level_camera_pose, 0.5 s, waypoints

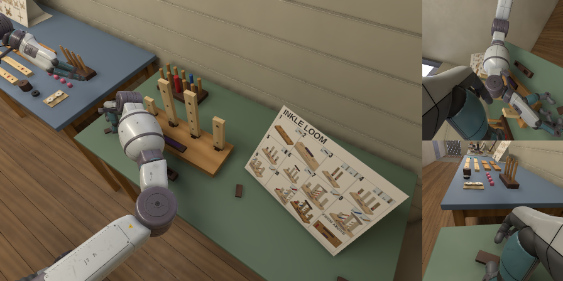R -483 832 697, -37 91 -21, -49 0 87, 25, tips 24 27 133, 25 89 135, 9 54 93. L -520 557 720, 44 82 38, -75 10 66, 37, tips 21 -19 153, 21 -97 155, 9 -54 93. Base. Camera 1637, -2 81 59, 100 3 0
R379708424463591479451500587025t500500500i500500500m500500500 L370639430544582538425510566037t500500500i500500500m500500500 B500500500

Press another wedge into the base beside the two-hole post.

R381711424463591479452500588025t500500499i499500500
